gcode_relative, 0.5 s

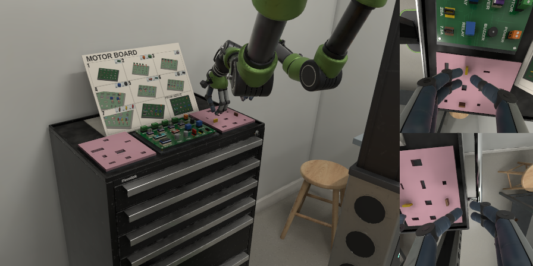R 544 -344 88, 0 0 -100, -12 -99 0, 13, tips 0 -16 145, 12 14 147, -12 15 147. L 565 -185 68, -3 1 -100, 99 -10 -3, 13, tips 0 15 145, 12 -15 146, -12 -15 146. Base. Camera -286 844 593, 61 -67 -43, -73 -68 3

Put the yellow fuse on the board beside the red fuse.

T1 G91 G1 X0.2 Y0.8 Z0.0
T2 G91 G1 X-0.1 Y0.4 Z-3.4 A0.2 B0.0 C-0.4 S13.2
